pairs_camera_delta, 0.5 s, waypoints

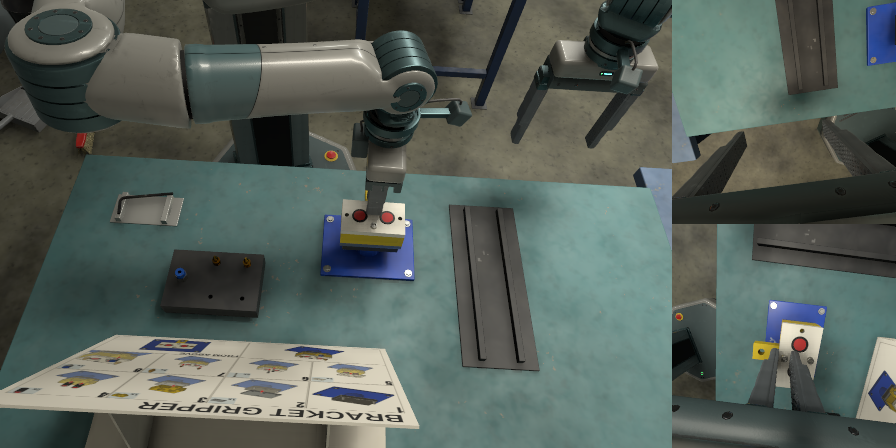R 61 -36 764, -4 51 86, -8 86 -51, 16. L 354 -143 787, -4 51 86, -100 -6 -1, 112. Base. Camera 756, 3 -51 -86

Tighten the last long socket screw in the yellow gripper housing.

R: position x=+0 y=+0 z=+0 rotation rx=-0.3 ry=+3.1 rz=+5.4 grip=-16 | L: position x=+0 y=+0 z=+0 rotation rx=+0.1 ry=+0.1 rz=+0.0 | base forward=+0 left=+0 turn_left=+0.0
